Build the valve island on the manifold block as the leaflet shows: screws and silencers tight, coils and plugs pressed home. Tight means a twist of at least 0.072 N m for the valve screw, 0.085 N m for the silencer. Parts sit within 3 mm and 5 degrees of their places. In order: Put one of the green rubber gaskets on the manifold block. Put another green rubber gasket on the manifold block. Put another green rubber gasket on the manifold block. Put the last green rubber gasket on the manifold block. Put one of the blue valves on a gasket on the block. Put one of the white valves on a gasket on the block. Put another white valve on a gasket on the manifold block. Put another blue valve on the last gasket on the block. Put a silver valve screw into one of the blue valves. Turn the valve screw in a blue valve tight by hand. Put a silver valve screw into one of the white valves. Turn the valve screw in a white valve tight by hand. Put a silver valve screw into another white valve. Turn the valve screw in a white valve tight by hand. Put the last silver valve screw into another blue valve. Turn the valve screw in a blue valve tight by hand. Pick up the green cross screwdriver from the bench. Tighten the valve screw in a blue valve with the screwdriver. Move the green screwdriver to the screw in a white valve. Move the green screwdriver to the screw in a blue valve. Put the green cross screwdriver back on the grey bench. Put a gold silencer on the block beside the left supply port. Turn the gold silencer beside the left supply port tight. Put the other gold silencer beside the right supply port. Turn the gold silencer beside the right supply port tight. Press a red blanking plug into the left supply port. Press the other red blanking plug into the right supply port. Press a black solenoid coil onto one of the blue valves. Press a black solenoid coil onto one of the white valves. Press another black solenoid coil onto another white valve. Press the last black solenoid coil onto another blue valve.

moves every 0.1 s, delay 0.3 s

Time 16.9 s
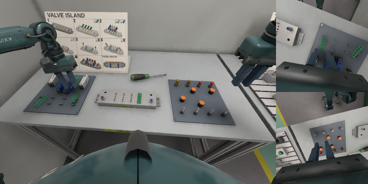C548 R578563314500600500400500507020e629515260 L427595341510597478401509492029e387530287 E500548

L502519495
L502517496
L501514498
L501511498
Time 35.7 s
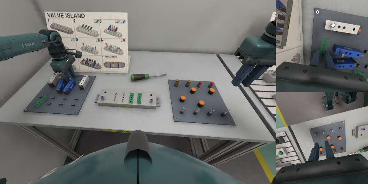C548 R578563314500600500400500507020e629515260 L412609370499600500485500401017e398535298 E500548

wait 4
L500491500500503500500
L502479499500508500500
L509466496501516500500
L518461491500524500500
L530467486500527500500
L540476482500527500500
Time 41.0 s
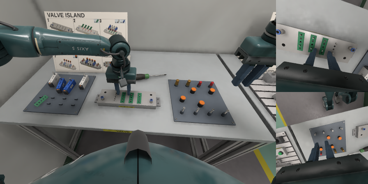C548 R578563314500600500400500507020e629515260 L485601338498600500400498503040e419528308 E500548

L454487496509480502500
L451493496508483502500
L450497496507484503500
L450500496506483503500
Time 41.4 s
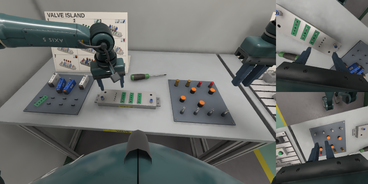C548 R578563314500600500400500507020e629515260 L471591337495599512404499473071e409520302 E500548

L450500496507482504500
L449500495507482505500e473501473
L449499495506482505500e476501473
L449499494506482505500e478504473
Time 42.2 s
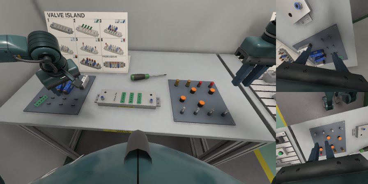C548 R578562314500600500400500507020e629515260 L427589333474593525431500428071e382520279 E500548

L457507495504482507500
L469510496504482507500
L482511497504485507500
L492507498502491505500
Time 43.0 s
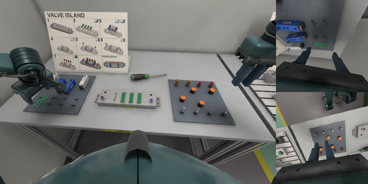C548 R578563314500600500400500507020e629515260 L398594329450584518468500405071e374527268 E500548

L491514504499500499500
L489518504
L489519504
L489518504
L491516503
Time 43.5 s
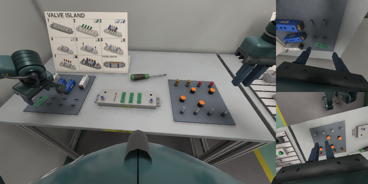C548 R578563314500600500400500507020e629515260 L396597330450585517468500405071e374528268 E500548

L493512502
L495507502
L498503501
L500501500
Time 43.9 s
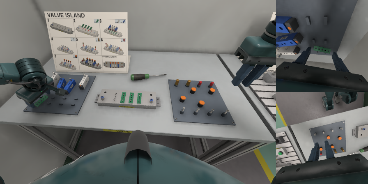C548 R578562314500600500400500507020e629515260 L392605331450585517468500405071e374531268 E500548

hold
L500500500500500500486
hold
hold
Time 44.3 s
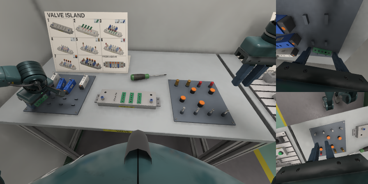C548 R578562314500600500400500507020e629515260 L391607331450585517468500405071e374531268 E500548

hold
hold
L500500500500500500496
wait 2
L501490500500500499500
L505481499499499497500
L517475499498497493500
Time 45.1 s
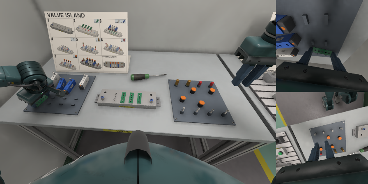C548 R578562314500600500400500507020e629515260 L391607331450585517468500405060e374531268 E500548

L529474500497495490500
L540480501496495490500
L548488501497495491500
L550496501498496492500
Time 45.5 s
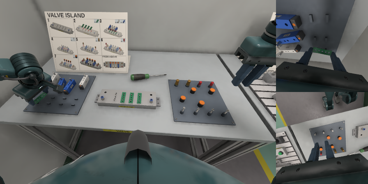C548 R578562314500600500400500507020e629515260 L394600331455588515470500405060e374530267 E500548

L551499501498497493500
L551500502498497492500
L552501502498496491500e522494526
L552501502498496491500e523495525
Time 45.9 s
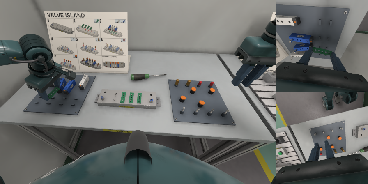C548 R578563314500600500400500507020e629515260 L414594332466594508477500403060e379526276 E500548

L551500502499496492500
L550501501499497492500
L551501502499497492500
L551501502499497493500
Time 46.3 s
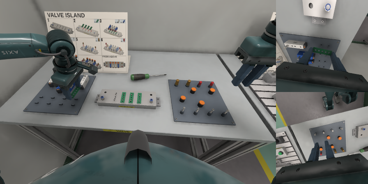C548 R578562314500600500400500507020e629515260 L436594333477597504482500402060e389524288 E500548

L550502502499497493500
L544505502500496492500
L535507502500496492500
L521510501500497493500
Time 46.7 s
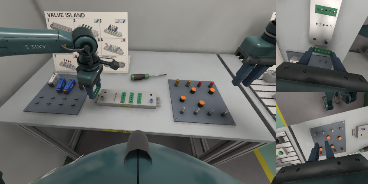C548 R578562314500600500400500507020e629515260 L459594333488599501487500401060e400525298 E500548

L509511501500499496500e500505501
L501507500500499498500e500500500
L500502500e498500499
Le500501500
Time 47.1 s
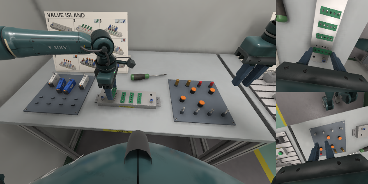C548 R578562314500600500400500507020e629515260 L474597334499600500493500400060e407528303 E500548

hold
hold
L500502500500500501500
L500504500
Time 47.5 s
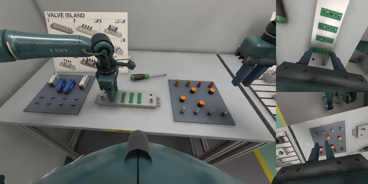C548 R578563314500600500400500507020e629515260 L475599334500600500494500400060e407529303 E500548

L500505500500500501500
L500505500
L500505500
L500505500
L500505500
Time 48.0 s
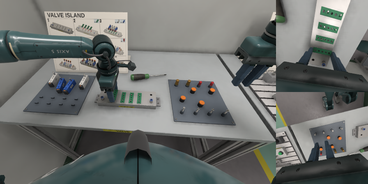C548 R578562314500600500400500507020e629515260 L475601334499600500494500400060e408529303 E500548

L500505500
L500503500
hold
hold
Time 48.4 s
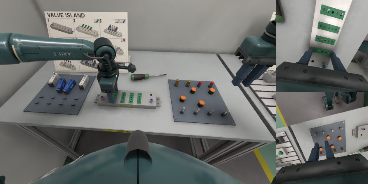C548 R578562314500600500400500507020e629515260 L475603334499600500494500400060e408531304 E500548

L500501500500500500510
L500501500500500500507
hold
hold
L500496500500500500463
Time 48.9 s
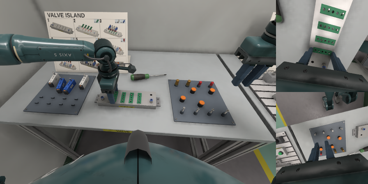C548 R578562314500600500400500507020e629515260 L475603334499600500494500400060e408531304 E500548

L500487500
L494479501500490500500
L484477504500475500500
L472481509500467500500
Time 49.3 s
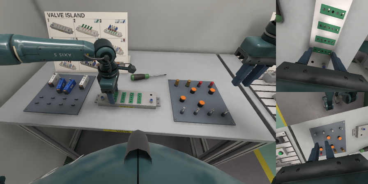C548 R578563314500600500400500507020e629515260 L475603334499600500494500400060e408531304 E500548

L462488512500469500500
L456494514500472500500e475496482
L454498514500472500500e477497482
L454500514500471500500
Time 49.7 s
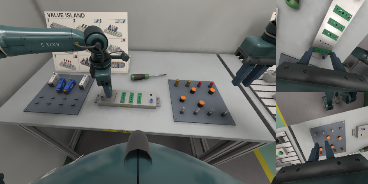C548 R578562314500600500400500507020e629515260 L468594336499600500524500403059e403527300 E500548

L455500514500471500500
L455500514500472500500
L454500514501474501500
L455502513501476501500
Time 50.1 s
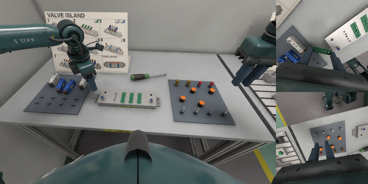C548 R578563314500600500400500507020e629515260 L448592342500600499563500423059e393526292 E500548

L458503513500477500500
L467504510500477500500
L477505507500476500500
L487505504500481501500e500499500
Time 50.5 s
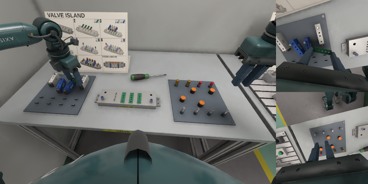C548 R578563314500600500400500507020e629515260 L428593348499600500589500454059e386528286 E500548

L495503502500491501500
hold
hold
L503494499500507500500
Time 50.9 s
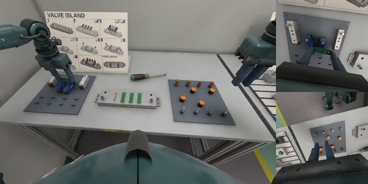C548 R578563314500600500400500507020e629515260 L417595351499600499599500486059e385529284 E500548

L507488498500515499500
L519489494500521499500
L532494490500525500500
L542497488500525500500
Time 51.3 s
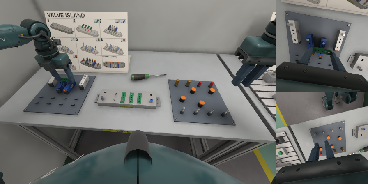C548 R578563314500600500400500507020e629515260 L417594351499600500599501483059e385528284 E500548

L546498486499524500500
L547500485499527500500e515494514
L547500486500530499500
L547500486500531499500
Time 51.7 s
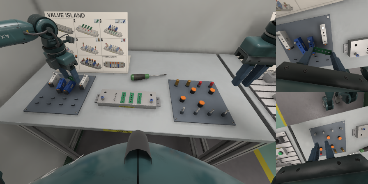C548 R578563314500600500400500507020e629515260 L430591348500600500587500451059e387527287 E500548

L548501485499531500500
L548502485499528500500
L546505486499527500500
L538510489499530499500
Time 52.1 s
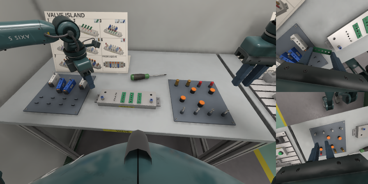C548 R578562314500600500400500507020e629515260 L451590342500600499557500418059e394525293 E500548

L529515491499531499500
L516516495500522500500e513505508
L506514498500512500500
L501508500
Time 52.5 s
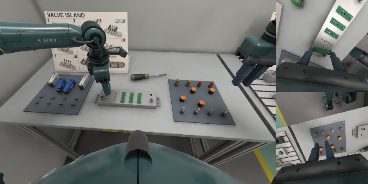C548 R578562314500600500400500507020e629515260 L470593336499600498516498401059e405526301 E500548

hold
hold
hold
L499501500501500500500
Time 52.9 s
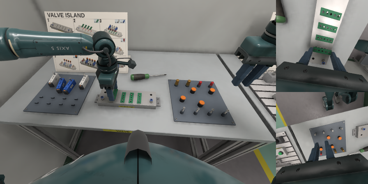C548 R578562314500600500400500507020e629515260 L475598334499600498494498400059e408529304 E500548

L499503500
L500505500501500500500
L500506500
L500506500
L500505500
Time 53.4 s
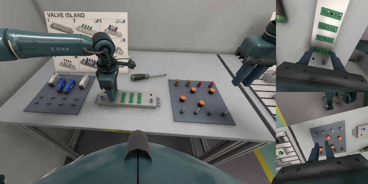C548 R578562314500600500400500507020e629515260 L475599334499600499494499400059e408529303 E500548

L500505500
L500500500
hold
hold
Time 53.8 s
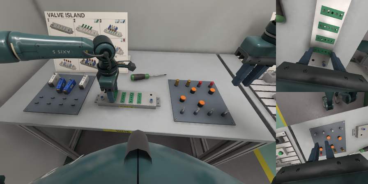C548 R578562314500600500400500507020e629515260 L475601334499600499494499400059e408530304 E500548

hold
hold
hold
hold
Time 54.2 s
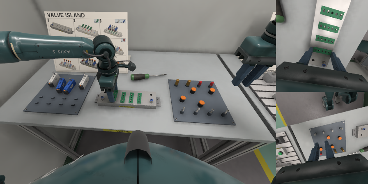C548 R578562314500600500400500507020e629515260 L475601334499600499494499400059e408530304 E500548

L500501500
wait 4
L500501499
hold
L501500500
L501500501
L500500501
hold
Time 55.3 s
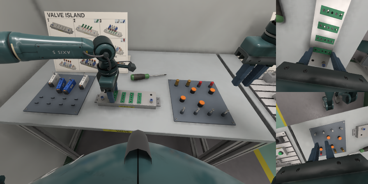C548 R578562314500600500400500507020e629515260 L475601334499600499494499400059e408530304 E500548

L499502500
L499503500
L500504500
L500504500
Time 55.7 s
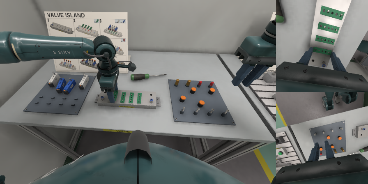C548 R578562314500600500400500507020e629515260 L475601334499600499494499400059e408530304 E500548

L500504500
hold
hold
L500501500500500500510
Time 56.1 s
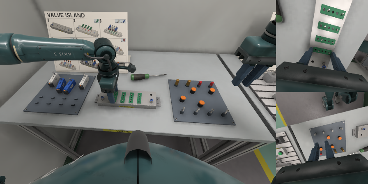C548 R578562314500600500400500507020e629515260 L475603334499600499494499400059e408531304 E500548

hold
hold
hold
L500499501
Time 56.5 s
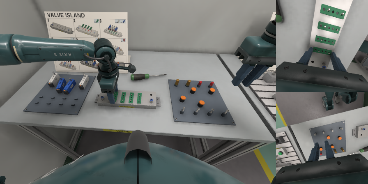C548 R578562314500600500400500507020e629515260 L475603334499600499494499400064e408531304 E500548

L500492500
L499483500500498500500
L490478503500485500500
L479479506500470500500
L468484510500467500500
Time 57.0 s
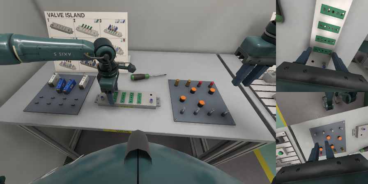C548 R578562314500600500400500507020e629515260 L475602334499600499494499400069e408530304 E500548

L459491512500471500460
L455497514500472500500
L454500514500472500500e477500482
L454500514500471500500e480500483
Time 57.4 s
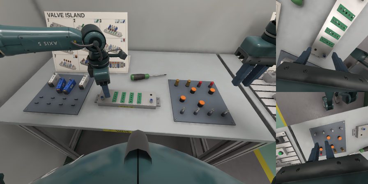C548 R578562314500600500400500507020e629515260 L466593337499600499529500404069e402527300 E500548

L454500514501470500500e482499483
L454500514501472500500
L455500514500475500500
L458502513500477501500
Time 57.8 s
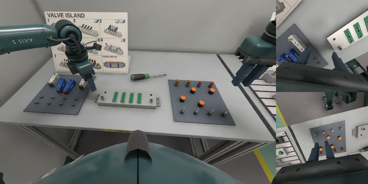C548 R578563314500600500400500507020e629515260 L446593343500600499566499425069e392527292 E500548

L460503512500477501500
L470505509500476500500
L481506506500477500500
L491504504500485501500
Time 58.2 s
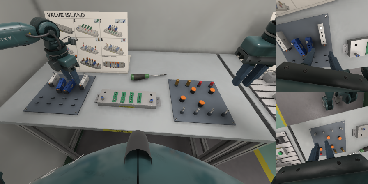C548 R578562314500600500400500507020e629515260 L426593349500600500590500457040e386528286 E500548

hold
L500501500
L500501499500500500500
L500500500
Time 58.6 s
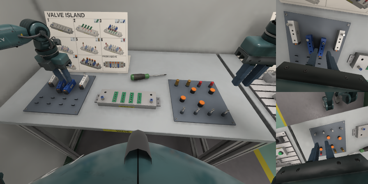C548 R578562314500600500400500507020e629515260 L417595352500600499599500487029e385529285 E500548

L500501500
L500508500
L500516500
L500519500
